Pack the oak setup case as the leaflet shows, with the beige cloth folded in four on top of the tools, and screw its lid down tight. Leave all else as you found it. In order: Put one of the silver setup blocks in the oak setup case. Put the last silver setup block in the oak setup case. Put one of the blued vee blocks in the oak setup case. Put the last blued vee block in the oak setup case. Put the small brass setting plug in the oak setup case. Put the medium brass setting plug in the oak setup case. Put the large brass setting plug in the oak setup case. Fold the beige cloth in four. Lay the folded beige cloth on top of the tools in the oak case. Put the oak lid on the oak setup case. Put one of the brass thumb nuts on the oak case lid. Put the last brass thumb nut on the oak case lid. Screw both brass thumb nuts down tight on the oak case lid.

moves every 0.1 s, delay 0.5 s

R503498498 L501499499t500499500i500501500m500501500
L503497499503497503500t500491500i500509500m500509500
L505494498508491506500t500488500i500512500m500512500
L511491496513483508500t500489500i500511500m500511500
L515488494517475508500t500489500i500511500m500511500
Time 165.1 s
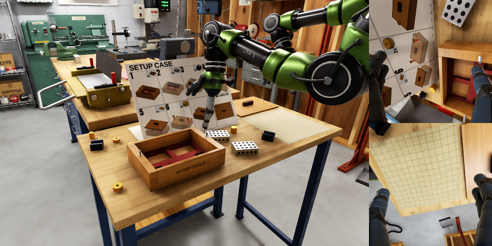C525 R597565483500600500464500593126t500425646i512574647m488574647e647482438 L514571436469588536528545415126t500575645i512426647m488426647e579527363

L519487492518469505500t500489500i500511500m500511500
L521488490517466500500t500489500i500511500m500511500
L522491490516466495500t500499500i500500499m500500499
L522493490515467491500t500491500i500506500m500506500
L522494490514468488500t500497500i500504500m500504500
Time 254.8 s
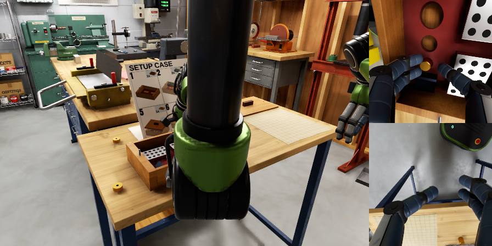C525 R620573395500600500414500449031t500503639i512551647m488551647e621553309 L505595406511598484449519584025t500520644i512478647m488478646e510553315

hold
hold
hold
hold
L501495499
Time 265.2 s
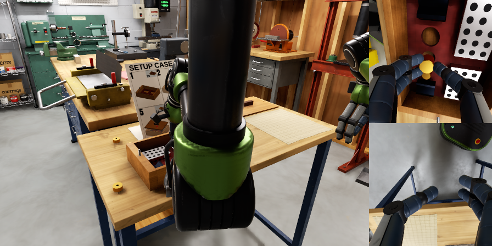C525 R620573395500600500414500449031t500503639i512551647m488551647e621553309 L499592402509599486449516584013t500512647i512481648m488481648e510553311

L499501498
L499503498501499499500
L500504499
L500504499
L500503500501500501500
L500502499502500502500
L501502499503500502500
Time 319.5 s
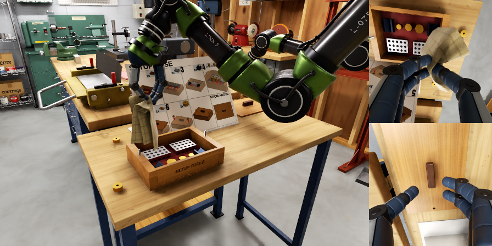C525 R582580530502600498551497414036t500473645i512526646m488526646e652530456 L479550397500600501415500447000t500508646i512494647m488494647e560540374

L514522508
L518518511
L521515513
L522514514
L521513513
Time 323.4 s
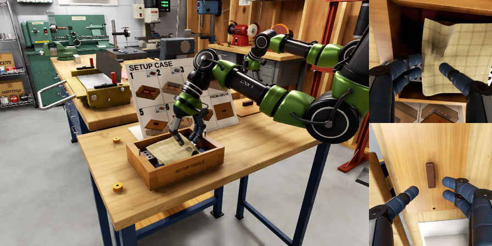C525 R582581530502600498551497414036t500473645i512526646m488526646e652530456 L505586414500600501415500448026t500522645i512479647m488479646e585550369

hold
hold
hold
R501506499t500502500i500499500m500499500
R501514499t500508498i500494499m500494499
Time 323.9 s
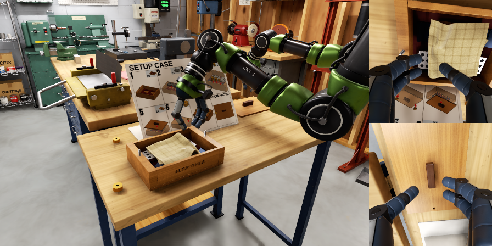C525 R582581530502600498551497414036t500473645i512526646m488526646e652530456 L506576414500600501415500448026t500522645i512479647m488479646e583549370

R500524498499500501500t500503500i500498500m500498500
R500529497t500509497i500493498m500493498
R501530497t500497501i500501501m500501501
R501527498t500497501
R501522499i500503501
R501518500m500501500
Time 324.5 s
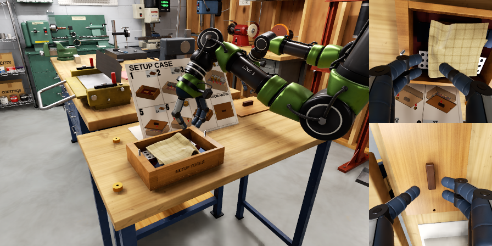C525 R582585530502600497551496414028t500478645i512523646m488523646e652530456 L506576414500600501415500448026t500522645i512479647m488479646e583549371

R501511500
hold
hold
hold
R503500498501499500500t500504500i500496500m500496500
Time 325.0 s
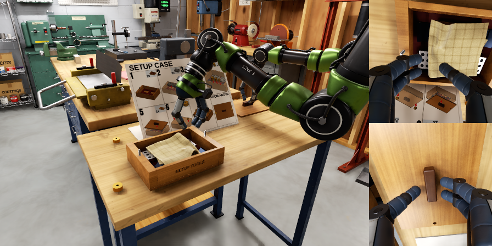C525 R582596529502600496551496414031t500476645i512523647m488524647e651530456 L506576414500600501415500448026t500522645i512479647m488479646e583549371

Rt500505500i500495500m500495500
R503500498t500505500i500495500
Rt500505500i500495500m500495500
R502500499t500505500i500495500m500495500
Rt500505500i500495500m500495500
Rt500501500i500495500m500495500
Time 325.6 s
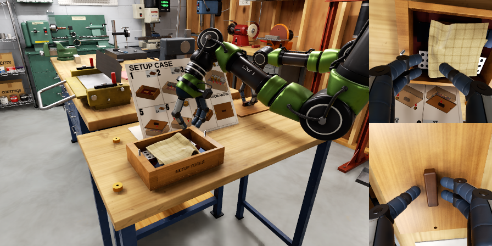C525 R582598529502600497551497414028t500477646i512522647m488522647e652530456 L506576414500600501415500448026t500522645i512479647m488479646e583549371

Ri500499500m500498500
Rt500511496i500493497m500493497
Rt500521490i500486494m500486494 L501499500
Rt500528485i500480491m500480491
R501497499i500480491
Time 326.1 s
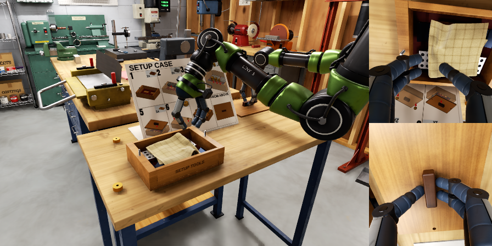C525 R582598529502600498551497414015t500483646i512515647m488515647e652531455 L506576414500600501415500448026t500522645i512479647m488479646e583549371

R501489499m500480491
R502479497t500525487
R508466492
R514455486
R522451479
R528452474
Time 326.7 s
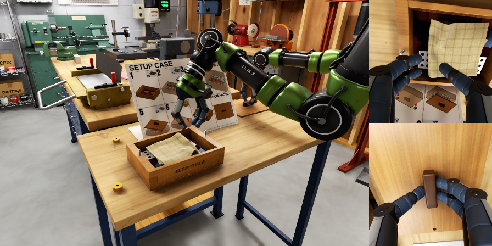C525 R582598529502600497551497414012t500485644i512514646m488514646e652531455 L506576415500600501415500448026t500522645i512479647m488479646e583549371

R535460467
R540468463499499500500
R545480459
R546489456
R537496450
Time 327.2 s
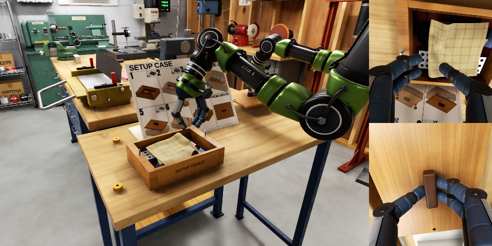C525 R588580523501600498551498414011t500486644i512514646m488514646e658537449 L506576415500600501415501448026t500522645i512479647m488479646e583549371

R524499445500499499500
R504498441
R488497441
R475496444
R468497447499499500500t500524488i500479490m500479490
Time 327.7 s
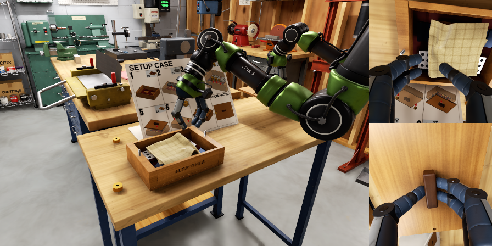C525 R605572505501600498552498415011t500486644i512514646m488514646e672547435 L506576415500600501415500448026t500522645i512479647m488479646e583549371

R464498451
R462500454
R462501457
R463500460
R469499468
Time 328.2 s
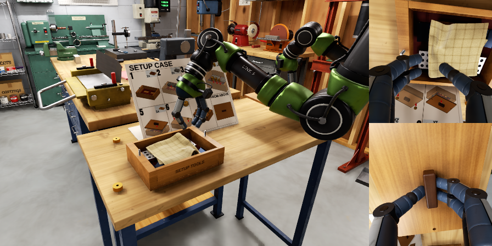C525 R600571481502600498553498415011t500486644i512514646m488514646e676550425 L506576415500600501415500448026t500522645i512479647m488479646e583549371

R477499476
R488499487
hold
R500498499
hold
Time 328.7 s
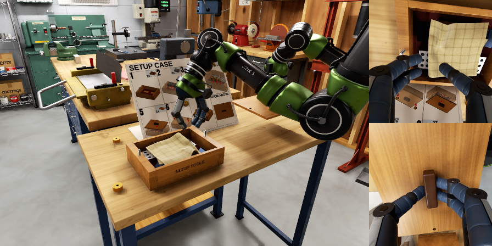C525 R583572463502600498554497416011t500486644i512514646m488514646e667548423 L506576415500600501415500448026t500522645i512479647m488479646e583549371

hold
hold
B500504500
B500512500
B500521499
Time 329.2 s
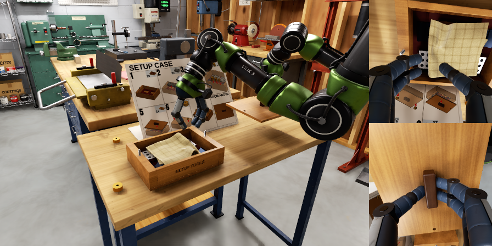C525 R580572460502600498554497416011t500486644i512514646m488514646e665547422 L506576415500600501415500448026t500522645i512479647m488479646e583549371

B500529499
B500536499
B499543499
B499549499
B500554499
B500558499
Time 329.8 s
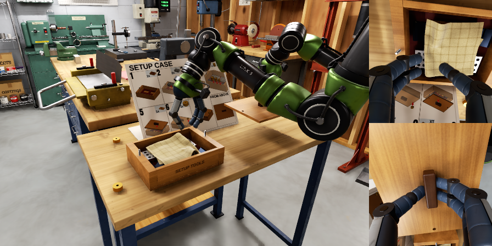C525 R575572457501600497553497416011t500486644i512514646m488514646e659547418 L502575412500600500415500448026t500522645i512479647m488479646e576549367

B499561499
B499563498
B500564498
B500564499
B499562499
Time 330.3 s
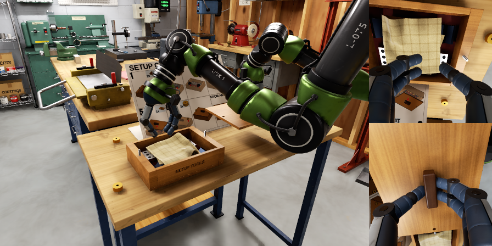C525 R554572443502600498553497415011t500486644i512514646m488514646e636547404 L480575398500600501414500448026t500522645i512479647m488479646e553549352

B499559498
Rt500523489i500478490 B500555498
B500550499
B500544499
B500537499
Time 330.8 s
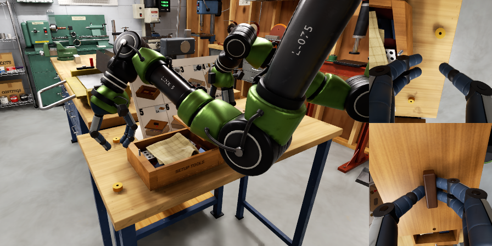C525 R525572425502600498553497415011t500486644i512514646m488514646e608547385 L451576381500600501414501449026t500522645i512479647m488479646e525549335

B500530500
B499522500
B499514500
hold
hold
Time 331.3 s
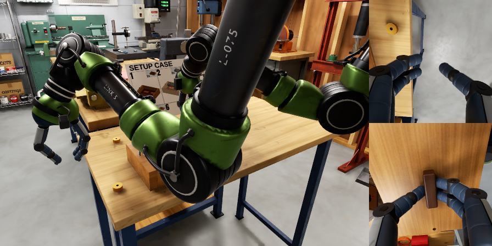C525 R504572412502600498552497415011t500486644i512514646m488514646e589547374 L430576368500600501414501449026t500522645i512479647m488479646e506549323

hold
hold
hold
hold
hold
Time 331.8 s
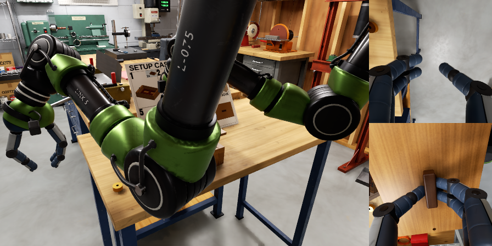C525 R495572407502600498552497415011t500486644i512514646m488514646e581547368 L421576362500600501414501449026t500522645i512479647m488479646e497549318

hold
hold
R500503500
R498506499
R496509499
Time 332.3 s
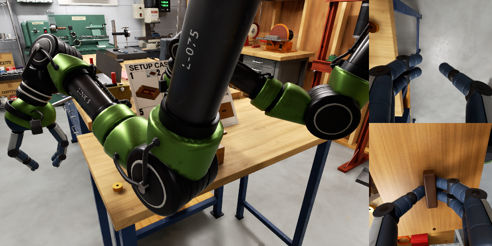C525 R495572407502600498552497415011t500486644i512514646m488514646e580547368 L421576363500600501414501449026t500522645i512479647m488479646e497549318

R497508499i500478489m500478489
R498505499
hold
R501499500
hold
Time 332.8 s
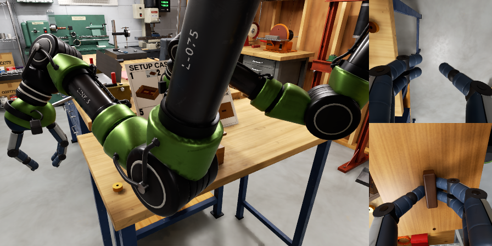C525 R495574407502600498552497415011t500486644i512514646m488514646e580547368 L422576363500600501414500449026t500522645i512479647m488479646e497549318

hold
R502499500499500499500
R504501500497500498500
R504503500496500498500
R504503500
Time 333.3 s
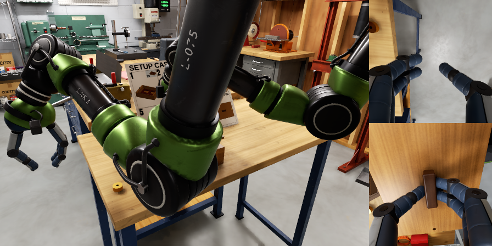C525 R494576407502600498552497415011t500485644i512514646m488514646e580547368 L422576363500600501414500449026t500522645i512479647m488479646e497549318

R502502500
hold
R501500500
R501501500
R502503500
R502505500
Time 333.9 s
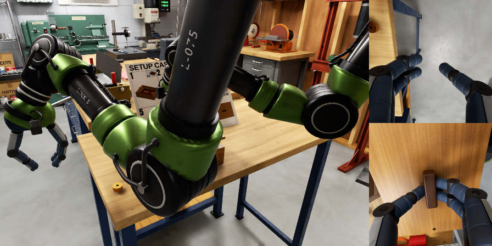C525 R495577407504600494552493415011t500485644i512514646m488514646e580547369 L421576363500600501414501449026t500522645i512479647m488479646e497549318

R502505500
R501505500
R501506499
R501506499
R502506499
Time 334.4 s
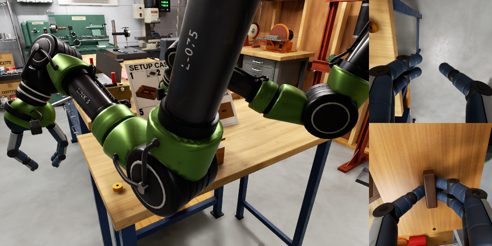C525 R495578407504600494552493415011t500485644i512514646m488514646e580547369 L421576363500600501414501449026t500522645i512479647m488479646e497549318

R502505500t500522490
R501505500
R501504500
hold
hold
